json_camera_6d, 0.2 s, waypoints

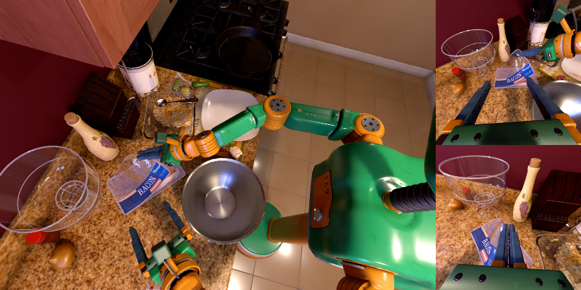R -228 31 605, -88 15 45, 6 -91 41, 1. L -157 175 474, -57 -37 73, 76 -57 31, 80. Camera 757, 8 -40 -91
{"right": {"position": [-0.228, 0.031, 0.605], "rotation": [-0.474, -0.389, -0.790, 0.056, -0.909, 0.414], "gripper": 0.001}, "left": {"position": [-0.157, 0.175, 0.474], "rotation": [-0.303, -0.734, -0.607, 0.762, -0.569, 0.308], "gripper": 0.080}}

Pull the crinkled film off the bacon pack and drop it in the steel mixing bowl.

{"right": {"position": [-0.231, 0.032, 0.597], "rotation": [-0.462, -0.386, -0.798, 0.035, -0.907, 0.419], "gripper": 0.000}, "left": {"position": [-0.157, 0.175, 0.474], "rotation": [-0.304, -0.734, -0.607, 0.763, -0.569, 0.307], "gripper": 0.080}}
